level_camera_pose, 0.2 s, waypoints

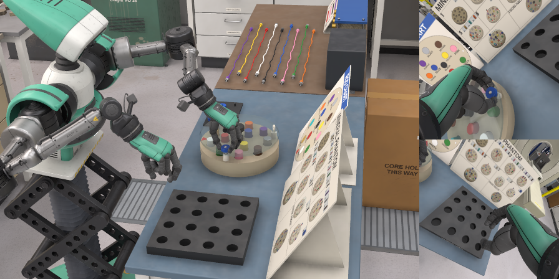R -166 858 1257, 0 100 0, 98 0 -19, 31, tips 15 24 124, 23 70 125, 6 70 125, -10 40 66, -22 39 59. L -2 946 1521, 0 100 0, -92 0 39, 19, tips 16 -30 124, 23 -64 125, 5 -64 125, -10 -41 57, -21 -41 51. Base. Camera 1039, -3 52 86, 100 5 0
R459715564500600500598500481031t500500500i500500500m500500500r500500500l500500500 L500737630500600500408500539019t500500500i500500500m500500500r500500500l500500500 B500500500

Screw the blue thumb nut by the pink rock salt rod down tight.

R459715564500600500598500481030i501500500 L500737630500600500436500577005t499482494i499509497m501510496r500498499l500499499
